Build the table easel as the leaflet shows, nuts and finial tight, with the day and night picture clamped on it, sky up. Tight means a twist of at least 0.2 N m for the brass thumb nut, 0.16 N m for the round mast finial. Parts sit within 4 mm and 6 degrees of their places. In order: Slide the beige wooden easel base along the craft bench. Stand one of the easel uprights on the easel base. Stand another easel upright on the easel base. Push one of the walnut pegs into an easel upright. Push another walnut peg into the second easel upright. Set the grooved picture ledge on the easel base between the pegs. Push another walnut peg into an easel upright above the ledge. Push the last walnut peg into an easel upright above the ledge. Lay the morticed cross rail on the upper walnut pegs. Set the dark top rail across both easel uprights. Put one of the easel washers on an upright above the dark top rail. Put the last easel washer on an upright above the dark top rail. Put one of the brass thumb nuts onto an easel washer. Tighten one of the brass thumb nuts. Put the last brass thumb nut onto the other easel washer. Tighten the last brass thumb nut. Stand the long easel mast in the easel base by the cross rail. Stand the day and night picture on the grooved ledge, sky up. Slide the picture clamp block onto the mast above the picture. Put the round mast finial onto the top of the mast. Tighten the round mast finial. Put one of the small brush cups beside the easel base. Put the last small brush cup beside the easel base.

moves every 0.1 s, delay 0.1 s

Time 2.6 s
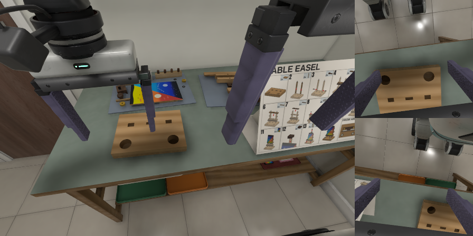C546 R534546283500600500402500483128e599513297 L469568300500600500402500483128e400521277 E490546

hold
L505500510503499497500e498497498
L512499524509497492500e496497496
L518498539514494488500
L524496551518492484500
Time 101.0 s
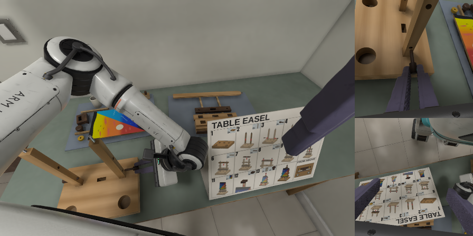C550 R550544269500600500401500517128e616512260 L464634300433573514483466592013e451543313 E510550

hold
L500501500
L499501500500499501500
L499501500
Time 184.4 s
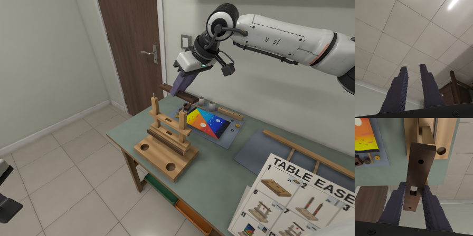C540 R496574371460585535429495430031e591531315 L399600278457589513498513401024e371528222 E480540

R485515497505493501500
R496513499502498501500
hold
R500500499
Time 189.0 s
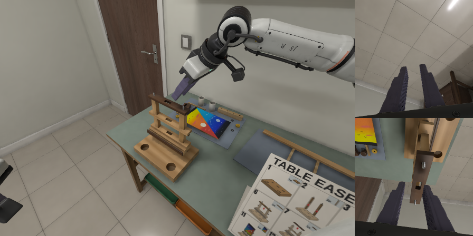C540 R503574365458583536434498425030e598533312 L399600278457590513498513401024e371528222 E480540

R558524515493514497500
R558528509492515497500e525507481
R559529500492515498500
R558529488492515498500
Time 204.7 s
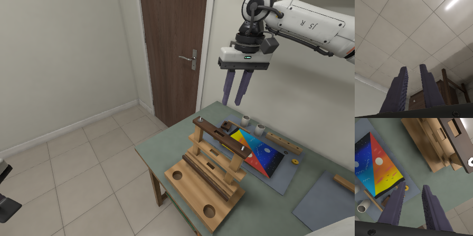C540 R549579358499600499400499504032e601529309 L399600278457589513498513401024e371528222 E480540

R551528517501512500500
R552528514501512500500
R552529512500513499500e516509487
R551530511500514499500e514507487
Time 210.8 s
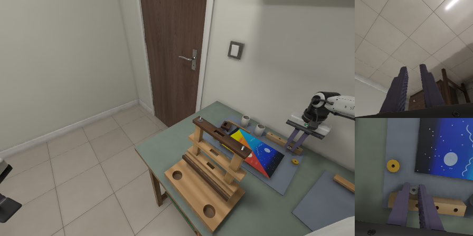C540 R633643362500600499434501575016e620551293 L399600278457589513498513401024e371528222 E480540

R475457511491503499500
R465457514487504498500
R460459513486506498500
R455460505489509498500
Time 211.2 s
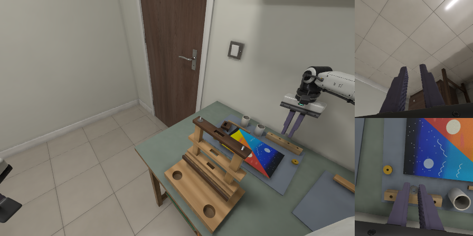C540 R621624366501599485439513578016e614547300 L399600278457589513498513401024e371528222 E480540

R452461495492512498500
R452463486494515497500
R453466479496518498500e509485491
R454469474498519498500
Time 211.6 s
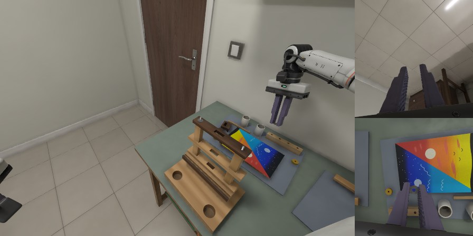C540 R601607363502597475456524587016e607542306 L399600278457589513498513401024e371528222 E480540

R454471470499519498500
R454473468500519498500
R455474467501519498500
R456474466502519498500
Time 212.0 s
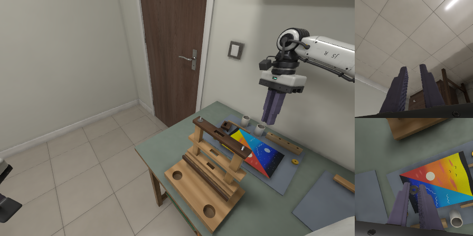C540 R581594350499597476484524596016e613538300 L399600278457589513498513401024e371528222 E480540

R457474465503518499500
R458475463504516499500
R459475461505515498500
R460476460506514498500e500489498
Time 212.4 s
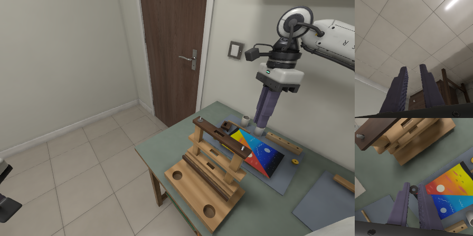C540 R563583335498599483510517598016e617536296 L399600278457589513498513401024e371528222 E480540

R461478459507513499500e497485500
R463482459508512499500e494487504
R466488461507511499500e489486508
R477502473504507500500
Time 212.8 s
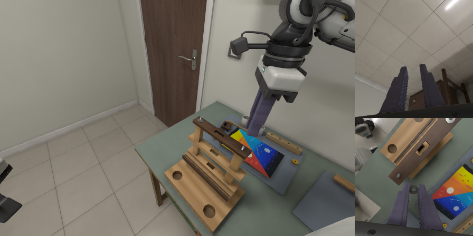C540 R547574318500600497529503596016e615531297 L399600278457589513498513401024e371528222 E480540

R489514487501503500500
R496513496
R498505499
R499501499500500501500
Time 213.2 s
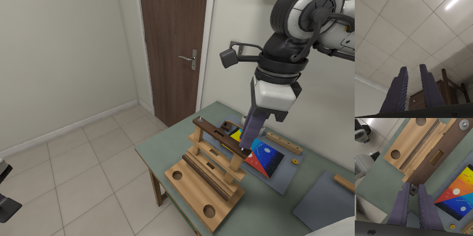C540 R542578312500600500534500594016e613529298 L399600278457589513498513401024e371528222 E480540

hold
hold
hold
hold
R500502500500500499500
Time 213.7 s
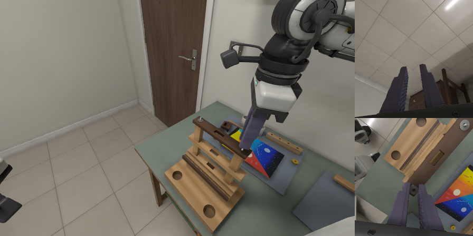C540 R542578312500600500534500594016e614530298 L399600278457589513498513401024e371528222 E480540

R500504500
R500505500
R500505500
R500505500
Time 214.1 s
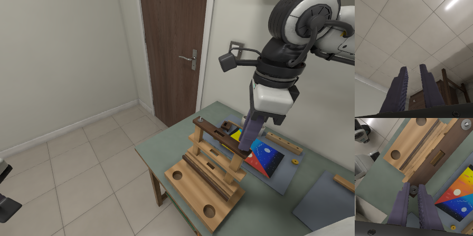C540 R542579312500600500534500594016e614530298 L399600278457589513498513401024e371528222 E480540

R500505500
R500500500
hold
hold
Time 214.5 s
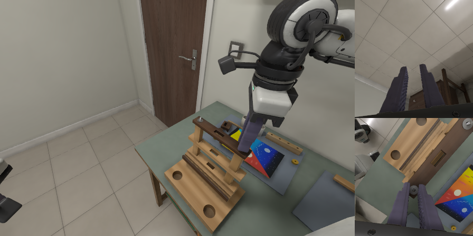C540 R542580312500600500534500594016e614530298 L399600278457589513498513401024e371528222 E480540

hold
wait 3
R500502500
R500504500
R501505500
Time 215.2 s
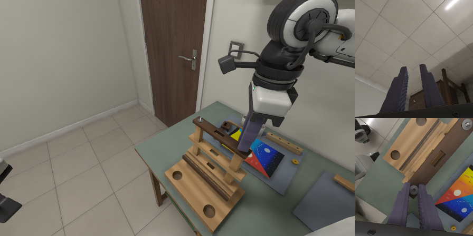C540 R542580312500600500534500594016e614530299 L399600278457589513498513401024e371528222 E480540

R501507500
R500500500
hold
hold
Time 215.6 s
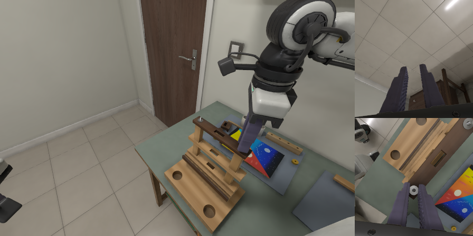C540 R542581312500600500534500594016e614531298 L399600278457589513498513401024e371528222 E480540

hold
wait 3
R500502500
R500504500
R500505500
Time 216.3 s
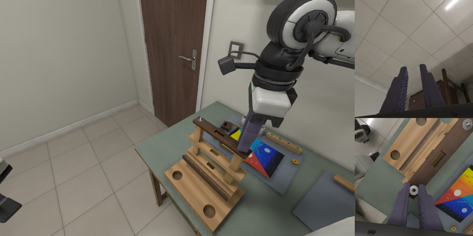C540 R542581312500600500534500594016e614531299 L399600278457589513498513401024e371528222 E480540

R500505500
R501506500
R501507500
R500506500
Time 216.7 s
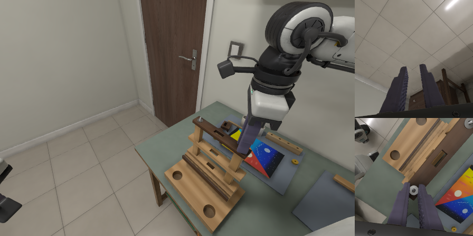C540 R542583312500600500534500594016e614531298 L399600278457589513498513401024e371528222 E480540

hold
R500500500
hold
hold
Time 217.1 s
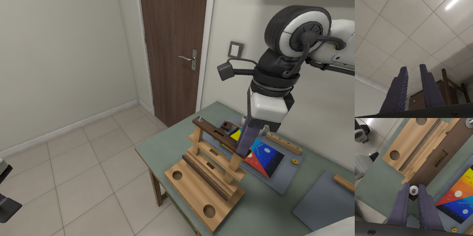C540 R542583312500600500534500594016e614532298 L399600278457589513498513401024e371528222 E480540

hold
hold
hold
R500500500500500500515
R500500500500500500512
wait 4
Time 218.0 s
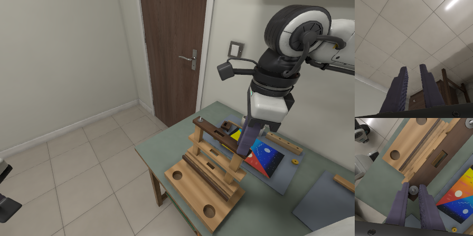C540 R542583312500600500534500594028e614532298 L399600278457589513498513401024e371528222 E480540

hold
hold
R500488500
R500475500
R500469500
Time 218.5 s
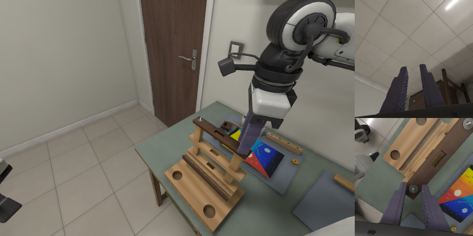C540 R542580312500600500534500594028e614531298 L399600278457589513498513401024e371528222 E480540

R500470503500498500512
R502482517500490500500
R504498532500480500500
R505515542500474500500
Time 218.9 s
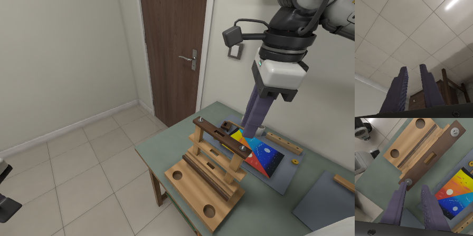C540 R543570317500600500523500597028e612528300 L399600278457589513498513401024e371528222 E480540

R506527547500471500500e498510505
R506534549501469500500
R506537549501469500500
R506539547501471500500
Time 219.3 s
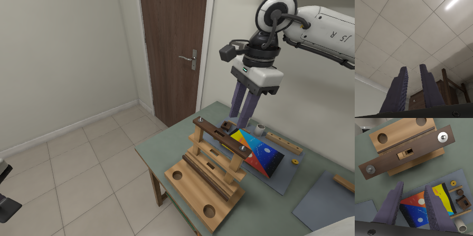C540 R545581337500600499479501598040e610532303 L399600278457589513498513401024e371528222 E480540

R506541546502472500500
R506543544502472500500
R506544543501473500500
R505546542501474500500
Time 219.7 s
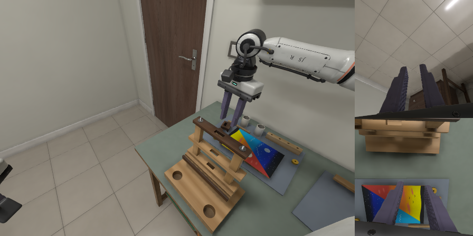C540 R548599357500600499440501580040e605538308 L399600278457589513498513401024e371528222 E480540

R505548541502475500500e481512513
R505548540502475501500
R505547539502476501500
R504548535501479500500
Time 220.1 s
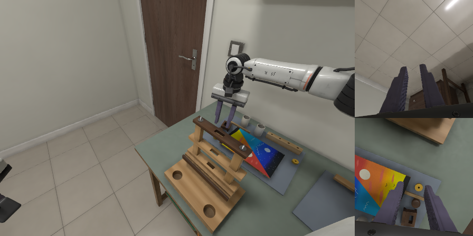C540 R550619374499600499415500552040e596543314 L399599278457589513498513401024e371528222 E480540

R503547528501482500500
R502540517502489500500
R501529508502496500500
R500516503
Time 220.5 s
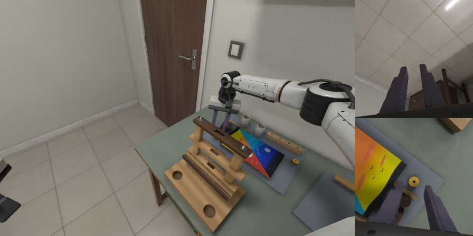C540 R552638384499600499406500533040e584553319 L399599278457589513498513401024e371528222 E480540

hold
hold
hold
R501509500501500499500
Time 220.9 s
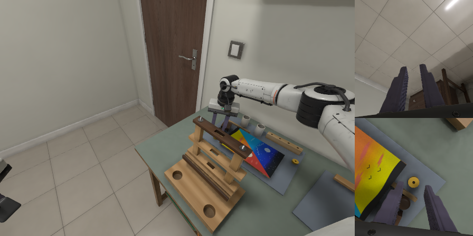C540 R551640385499600500405499532040e583555319 L399599278457589513498513401024e371528222 E480540

R501518500
R500522500
R500520501
R500518500
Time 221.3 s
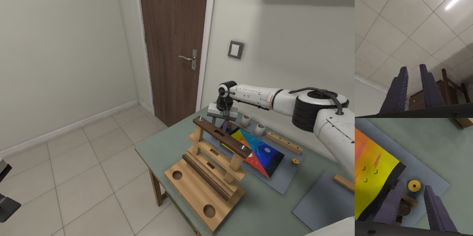C540 R552648385500600500405500533040e581558319 L399599278457589513498513401024e371528222 E480540

R500515500
R499508500
hold
hold
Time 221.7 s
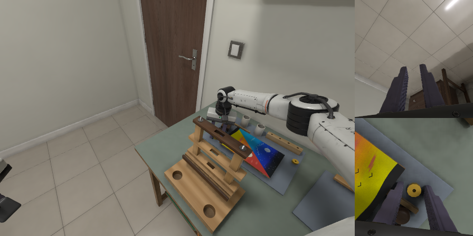C540 R551653385500600500405500532040e579561319 L399599278457589513498513401024e371528222 E480540

R501500500500500500460
hold
hold
hold
hold
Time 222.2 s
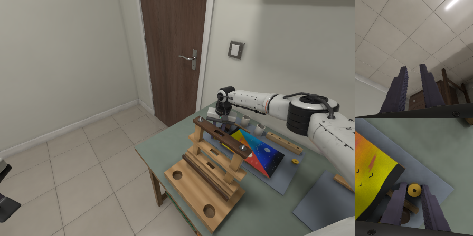C540 R552653385500600500405500532024e579561319 L399599278457589513498513401024e371528222 E480540

hold
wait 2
R500490500
R500478500
R500469500500499500500
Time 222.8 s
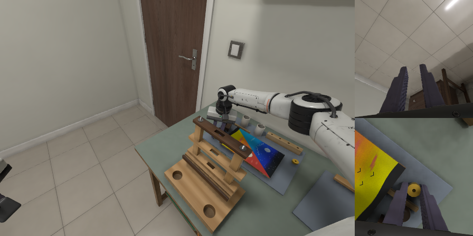C540 R552650385500600501405500532023e580560319 L399599278457589513498513401024e371528222 E480540

R498463498
R494458492500495500500
R490454486499490500500
R486452480499487500500
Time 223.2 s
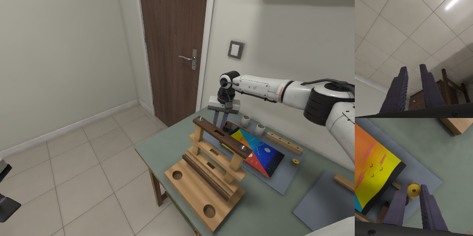C540 R550633382500600501404500527023e586552318 L399599278457589513498513401024e371528222 E480540

R482451476499485500500
R481451474499483499500e508476496
R481451474499482499500
R480452473499482500500
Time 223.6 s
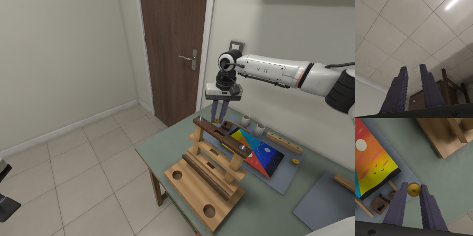C540 R542611372501600501400501503023e592542316 L399599278457589513498513401024e371528222 E480540

R479453472499482500500
R477454471499480500500
R476456469499479500500
R475458467499478500500
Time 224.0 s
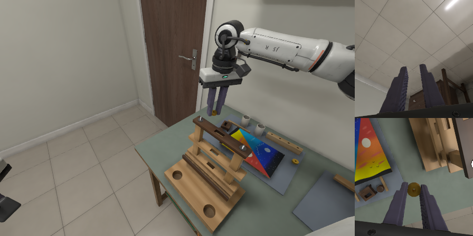C540 R533590360500600502403501475023e593534315 L399599278457589513498513401024e371528222 E480540

R474461466499477500500
R474465466499477500500
R475473468499479499500
R483492478499485500500
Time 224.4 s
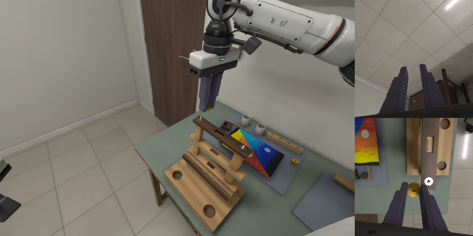C540 R522574345500600502417501444023e589528315 L399599278457589513498513401024e371528222 E480540

R492510489499493500500e499500501
R498512497
hold
hold
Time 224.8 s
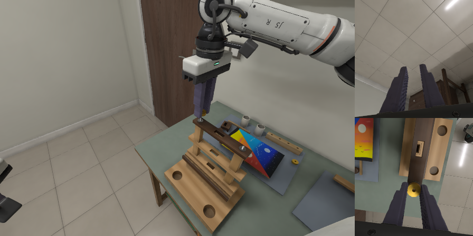C540 R519576340501600501424501435023e587527316 L399600278457589513498513401024e371528222 E480540

hold
R500500500500499500500
R500501500500499501500
R499503500
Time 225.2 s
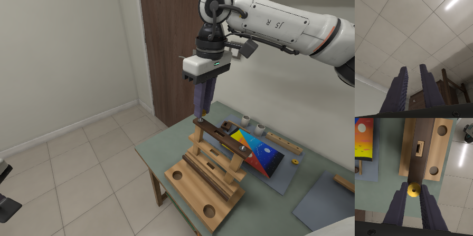C540 R519576340500600501424501435023e587527316 L399600278457589513498513401024e371528222 E480540

R499504500
R500505500
R500506500
R501506500
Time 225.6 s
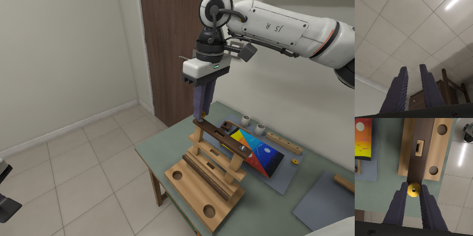C540 R518578340500600501424500435023e588528316 L399600278457589513498513401024e371528222 E480540

R501505500
R500505500
R500505500
R500505500
